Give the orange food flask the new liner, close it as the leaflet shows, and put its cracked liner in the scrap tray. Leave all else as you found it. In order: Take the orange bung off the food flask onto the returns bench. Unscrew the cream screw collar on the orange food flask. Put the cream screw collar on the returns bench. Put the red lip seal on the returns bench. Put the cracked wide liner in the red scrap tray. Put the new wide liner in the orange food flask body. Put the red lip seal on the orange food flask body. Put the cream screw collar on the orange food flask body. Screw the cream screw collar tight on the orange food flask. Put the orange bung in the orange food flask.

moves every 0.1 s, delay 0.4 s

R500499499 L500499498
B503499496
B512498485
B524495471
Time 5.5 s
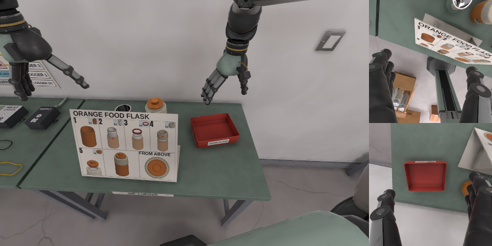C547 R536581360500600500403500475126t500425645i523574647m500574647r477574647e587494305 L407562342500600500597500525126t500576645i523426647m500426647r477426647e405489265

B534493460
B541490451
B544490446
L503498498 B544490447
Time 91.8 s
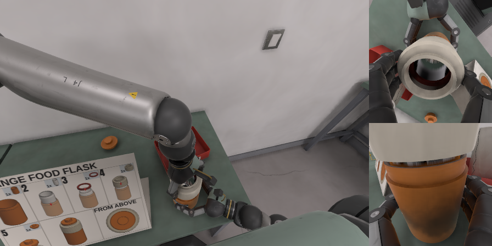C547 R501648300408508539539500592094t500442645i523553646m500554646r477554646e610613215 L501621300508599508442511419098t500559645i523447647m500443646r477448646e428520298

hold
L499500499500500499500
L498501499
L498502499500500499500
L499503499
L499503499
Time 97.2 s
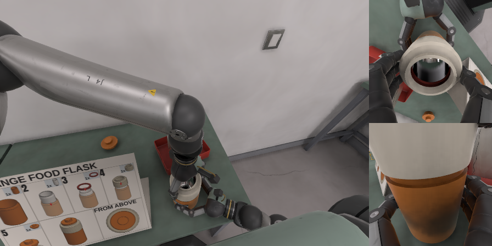C547 R501648300408508539539500592094t500441645i523553646m500553646r477554646e610613215 L501622300500600500441500419097t500558646i523449647m500443646r477448646e433520299

L500500499500502500500t500479500i500511500m500515500r500514500
R500498499500498500500 L500500498500513500500r500513500
R500498499500496500500 L499500498500527500500t500480501i500510500
R499498500500495500500 L499500498500542500500m500514501r500512500
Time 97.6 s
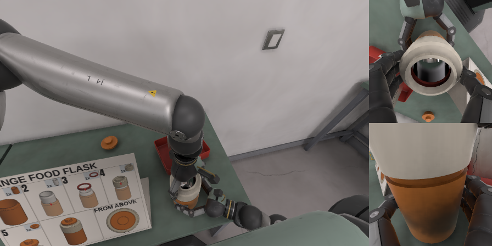C547 R501648300408508539539500592094t500441645i523553646m500553646r477553646e609613215 L501623299500600500442500419098t500559645i523448647m500444646r477448646e434520298

R499498500500494500500 L500500498500553500500t500481501e506488495
R500498500500493500500 L500500498500558500500i500509500m500513501e508486494
R500498500500492500500 L500501498500559500500t500482501e507487494
R499498500500492500500 L500501499500558500500r500511500e507488494
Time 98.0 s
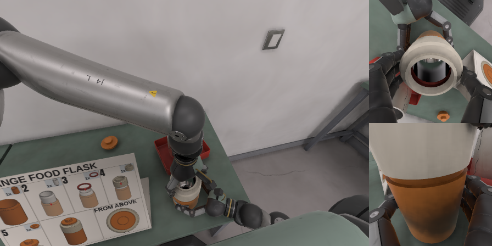C547 R501648300407509536536500593094t500441645i523553646m500553646r477553646e611613216 L501623300500600501421501439098t500559645i523449647m500444646r477448646e434519298

R499498500500493500500 L499500498500557500500e507489494
R499498500500493500500 L499500498500559500500i500508500m500512501e507489494
R499498500500493500500 L500500498500558500500t500482501r500510500e508489494
R499498500500492500500 L500500498500558500500e508488494
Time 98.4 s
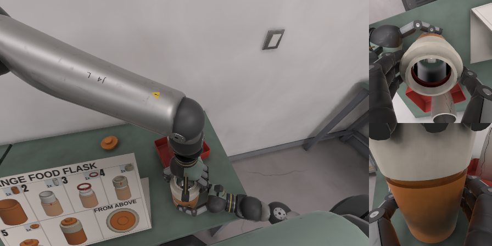C547 R501648300404509526526500597094t500441645i523553646m500553646r477553646e613613223 L501623300500600500402500520098t500560645i523449647m500444646r477449646e437513296

R500499500500492500500 L500500498500558500500t500483502m500511501e508488493
R500499500500493500500 L499501498500558500500e508489493
R499498499500493500500 L499500497499558500500e508489492
R499498500500493500500 L499500497499558500500i500506501r500509501e508489492
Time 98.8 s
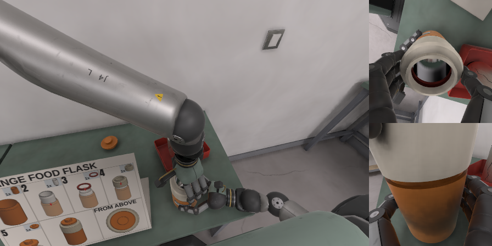C547 R501648300402508516516500599094t500441645i523553646m500553646r477553646e615614231 L501623299500600500454500589098t500560645i523449647m500444646r477449646e440508293

R500499500500493500500 L499501498500558499500e509489492
R500499500500493499500 L499501499500558499500e510489492
R499498501500493499500 L499501499500558500500e511490492
R499498500499492500500 L499500499500558500500t500480501i500508500m500512501r500510500e511491491
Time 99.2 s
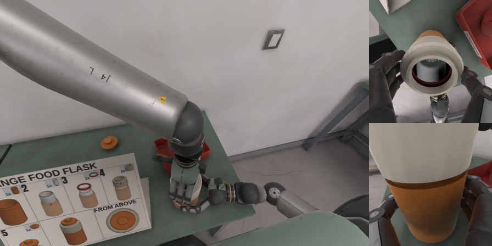C547 R501647300400508505505500600094t500441645i523553646m500553646r477553646e617614239 L501623299499600500539500592098t500561645i523449647m500445646r477449646e444502289

R499499500499492500500t500533499i500483500m500483500r500481500 L499500498500558499500t500479501i500509500r500511500e511491491
R499499500500493500500 L499501498500558499500t500478501m500513501e506495495
R499498500500493500500 L500500498500558500500t500479501e502500499
R499498500500493500500 L500500498500558500500e500502501
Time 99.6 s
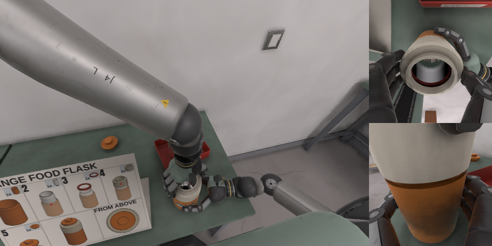C547 R501648300401509494494500600094t500441645i523552646m500553646r477553646e617615246 L501623299499600500596501529098t500560645i523449647m500444646r477449647e448497285

R499498501500493500500 L500501499500559499500e499502502
R499499501499493500500 L500501499500558499500
R499498501500493500500 L500500499500556500500t500485501i500507500m500510500r500509500
R499498500500494500500 L500500498499547500500t500495501i500503500m500503500r500503500e500501501
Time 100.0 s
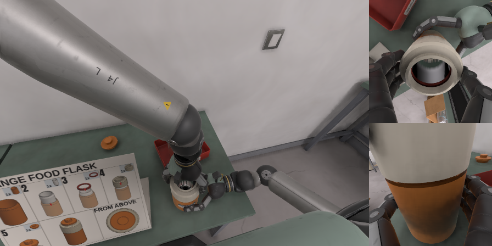C547 R501648300402508484484500599094t500441645i523552646m500553646r477553646e616615254 L501623299499600500583501444098t500560645i523449647m500444646r477449647e451494283

R500498500500495500500 L499500498499535500500t500501500i500499500m500500501r500500501e495504505
R499499500 L499500498500519499500m500500501r500499500e498502503
L499500498500506499500t500501500m500500501e500500501
L499500498t500502500i500500501m500501500e500502501
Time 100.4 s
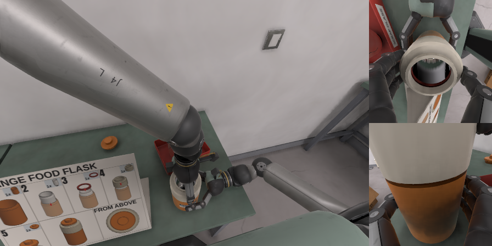C547 R501648300404508474474500597094t500441645i523552646m500553646r477553646e615615261 L501624299499600501513501401098t500559645i523448647m500443646r477448647e453493281

Lt500504500i500498500m500498500r500498500e500502501
L500499499500500500500t500506500i500492500m500494500r500492500
Lt500507500i500487500m500490500r500488500
Lt500507500i500487500m500490500r500487500
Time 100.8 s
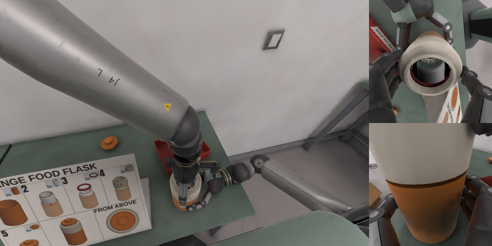C547 R501648300405508471471500596094t500441645i523552646m500553646r477553646e614615264 L501624299500600501489501401102t500561645i523446647m500441647r477446646e452494282

Lt500504500i500493500m500496500r500492500
L499499499500497500500m500501500r500497500
R499499498500502500500 L499499498500485500500i500501500
R499499498500503500500 L499500498500472500500r500501500
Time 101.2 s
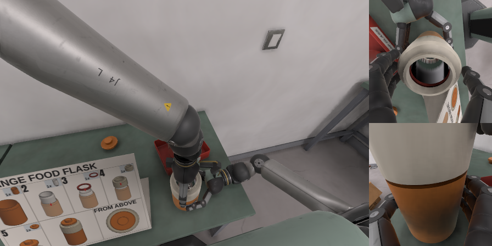C547 R501648300405508471471500596094t500441645i523552646m500553646r477553646e614615265 L501624299500600500488500401116t500567645i523436647m500433647r477437647e452494282

R500499498500505500500 L498500499500458500500
R500499499500507500500 L498499499500447500500
R500499498500507500500 L499499498500443500500
R499498498500507500500 L500500498500442500500e492510508
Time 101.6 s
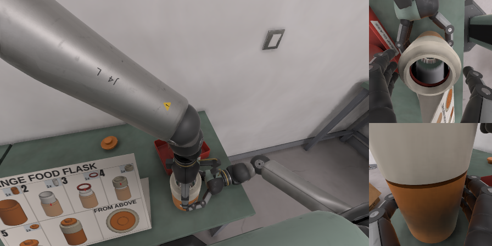C547 R501648300404508472472500596094t500441645i523552646m500553646r477553646e614615264 L501624299500600500504500400119t500569645i523432647m500433647r477432647e452494282

R499498498500507500500 L500500498500443500500t500499500
R500499498500507500500 L500499498500444500500
R499499498500507500500 L500499498500443500500
R499499498500507500500 L500499499500442501500
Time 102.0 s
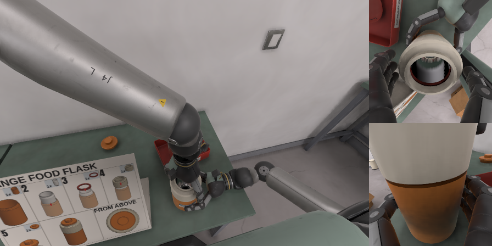C547 R501648300402508482482500598094t500441645i523552646m500553646r477553646e616615257 L501624299500600500574500433119t500570645i523433647m500433647r477433647e446499287

R499498498500507500500 L500500499500442501500e495511508
R500498498500507500500 L500500498500442500500e495511507
R500498498501507500500 L500499498501442500500e494512507
R500499498501507500500 L500499498501443500500e494513507
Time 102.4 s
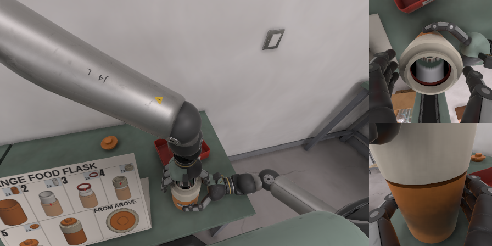C547 R501648300401508492492500600094t500441645i523552646m500553646r477553646e617615250 L501624299500600500599500512118t500569645i523433647m500433647r477433647e442504290

R500499498500507500500 L500499499500443500500e495513507
R500498499500507500500 L500499499500443500500e495513506
R499498499500507500500 L499500499500442500500e495513506
R499499498500507500500 L499500499500443500500e495513506
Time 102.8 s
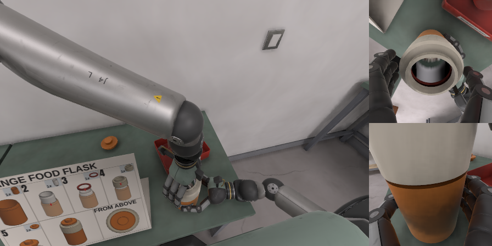C547 R501648300400508503503500600094t500441645i523552646m500553646r477553646e617614242 L501624299500600500554500584118t500569645i523433647m500433647r477433647e439509293

R500499498500507500500 L499499500500444500500e496513506
R500498498500507500500 L499499499500443500500e496513505
R499498498500507500500 L499500499500442500500e496513505
R499499498500507500500 L499500499500443500500e496513505
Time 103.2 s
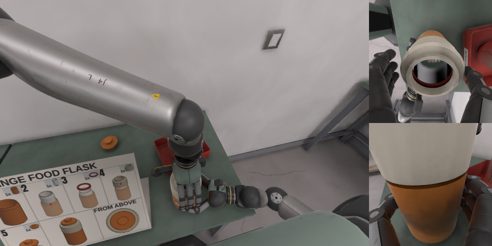C547 R501648300401509513513500599094t500441645i523552646m500553646r477553646e616614235 L501624299500600500470500596118t500569645i523433647m500433647r477433647e436514296

R499499498500507500500 L499500499500443500500e496513505
R499499498500507500500 L499499499500443500500e497512504
R499499498500507500500 L499499499500442500500e500501500
R500499498500506500500 L499500499500445500500t500498500i500501500m500502500r500502500e501497499
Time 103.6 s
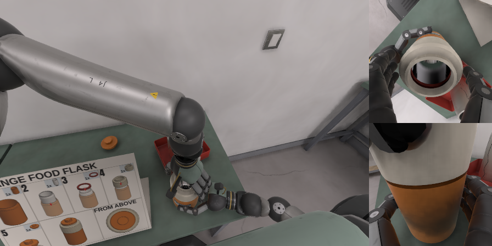C547 R501648300403508523524500597094t500441645i523552646m500553646r477553646e615613227 L501624299500600500408500539118t500569645i523433647m500433647r477433647e434520299

R500499498500505500500 L499500499500455500500t500494500i500505500m500506500r500506500e499502500
R500499499500504500500 L499499499500467500500t500491500i500508500m500509500r500509500e498505502
L499499499500482500500t500489500i500510500m500511500r500510500
Lt500491500i500511500m500511500r500511500
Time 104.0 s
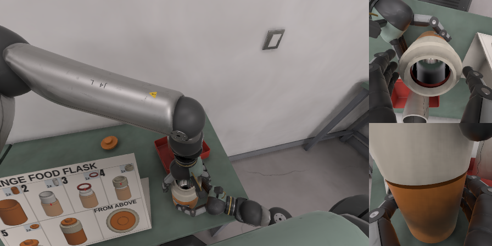C547 R501648300406509533534500594094t500441645i523552646m500553646r477553646e612613219 L501624300500600500410500455118t500569645i523433647m500433647r477433647e433523300

Lt500493500i500509500m500499500r500505500
Lt500506500i500504500r500505500
L499499498501503500500t500503501i500499500m500503501r500501500
R499498499500499500500 L499499499501515500500t500489502i500505500m500511501r500507500
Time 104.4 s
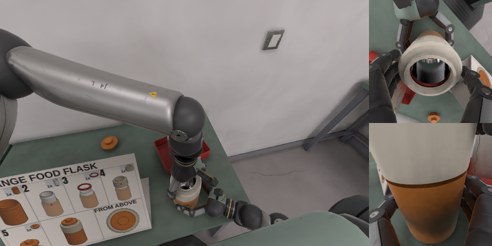C547 R502648300408509537538500593094t500441645i523552646m500553646r477553646e610613216 L501624300500600500436500423101t500560645i523441647m500441646r477442647e433525300

R499498499500497500500 L499499499500529500500t500473501i500513500m500517501r500514500
R499498500500495500500 L500499498500543500500t500465499i500518500m500520501r500518500
R500499500500493500500 L500500498500552500500m500520501e504488495
R500499500500493500500 L500500497500557500500t500466498i500520500m500523500r500520500e505486494
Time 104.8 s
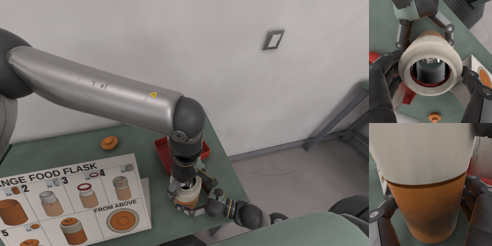C547 R501648300408509537538500593094t500441645i523552646m500553646r477553646e610613216 L501624300500600500432500426105t500563645i523445647m500441647r477446647e433525300

R500499500500493500500 L500499497500558500500t500468498r500519500e505487495
R500499500500493500500 L500500497500558500500t500469498i500519500m500522500r500518500e505488496
R499499501499493500500 L499500498500557500500t500471499i500517500m500521500r500517500e505488495
R499499501499492500500 L499499498499558500500t500472499i500516500m500519500r500515500e505488495
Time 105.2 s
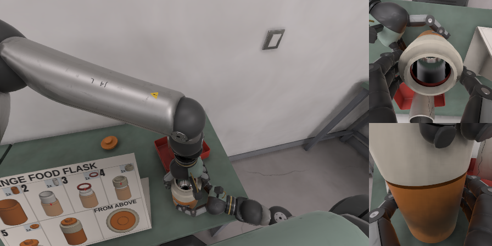C547 R501647300405508530530500595094t500441645i523552646m500553646r477553646e612613220 L501624300500600500401500485097t500558646i523447647m500443647r477449646e434521299

R500499500499492500500 L499499498500557500500t500474500i500515500m500518501r500514500e506488495
R500499500499493500500 L499500498500558500500t500475500i500513500m500517500r500513500e507487494
R499499500500493500500 L499499498500558500500t500476500m500516500r500512500e507487493
R500499500500493500500 L498499498500557500500t500477500i500512500m500515500e507488493
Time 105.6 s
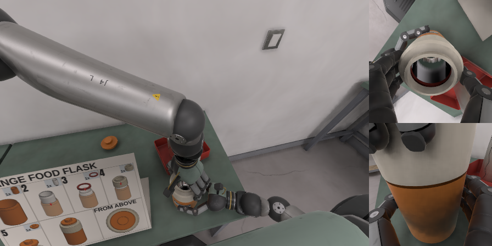C547 R501648300402508520520499598094t500441645i523552646m500553646r477553646e615613227 L501624300500600500425500566097t500558645i523448647m500444647r477449647e436515297

R500499500499493500500 L498499498500557500500t500478500r500511500e507488493
R500499500500493500500 L498499498500557500500i500511500e508488493
R500499499500493500500 L499499498500557500500t500479501m500514501r500510500e508488493
R500499499500493500500 L499500498500556500500i500510500m500513501e509489492
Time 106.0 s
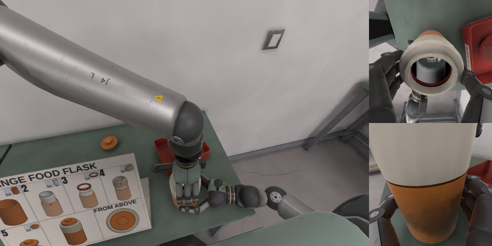C547 R501648300401508509509499600094t500441645i523552646m500553646r477553646e616614235 L501624299500600500503500600097t500559645i523448647m500444647r477450647e439510294

R499499499500492500500 L499499499500557500500t500480501e509489491
R499499499500492500500 L498499499500558500500r500509500e509489491
R499499499500493500500 L499499499500558499500t500481501i500510500e509489492
R499499499500493500500 L499499499500558499500e510489492
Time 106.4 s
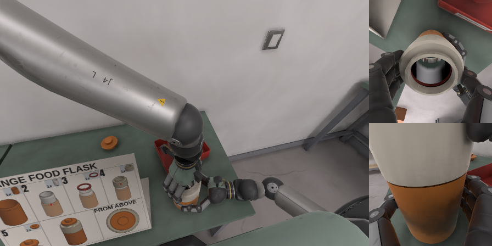C547 R501648300400509499499500600094t500441645i523552646m500553646r477553646e617614243 L501625299500600500578500563098t500559645i523448647m500444646r477450647e443505291

R499498499500493500500 L500499499500558499500e511490491
R499499499500493500500 L500499499500558499500e504497497
R498499500501493500500 L500499499500557499500e500500500
R498499501501493500500 L500499499500557499500
